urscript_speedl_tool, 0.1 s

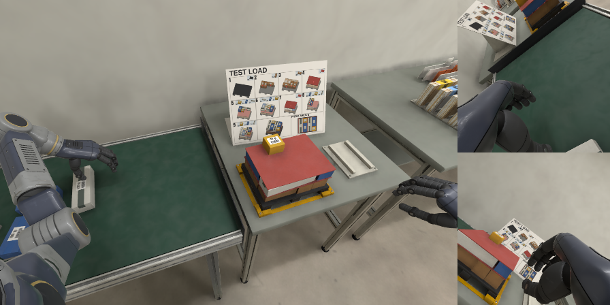R 405 438 264, -37 70 61, -36 -71 60, 21, tips 15 28 124, 21 65 126, 4 64 125, -13 65 122, -27 67 110. L -419 548 429, 0 100 0, -91 0 -41, 76, tips 15 -1 124, 21 -92 126, 4 -92 125, -12 -93 122, -27 -94 107. Base. Camera 643, 0 73 69, 100 0 0

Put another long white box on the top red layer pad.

speedl(in_tool([0.005, 0.003, 0.000, 0.00, 0.00, 0.00]), a=5) # right
rq_move(198) # right
set_thumb([0.000, 0.000, 0.000]) # right
set_index([0.000, 0.000, 0.000]) # right
set_middle([0.000, 0.000, 0.000]) # right
set_ring([0.000, 0.000, 0.000]) # right
set_little([0.000, 0.000, 0.000]) # right
speedl(in_tool([-0.001, 0.005, 0.002, 0.00, 0.00, 0.00]), a=5) # left
rq_move(54) # left
set_thumb([0.000, 0.000, 0.000]) # left
set_index([0.000, 0.000, 0.000]) # left
set_middle([0.000, 0.000, 0.000]) # left
set_ring([0.000, 0.000, 0.000]) # left
set_little([0.000, 0.000, 0.000]) # left
set_base([-0.096, 0.202, 0.00])
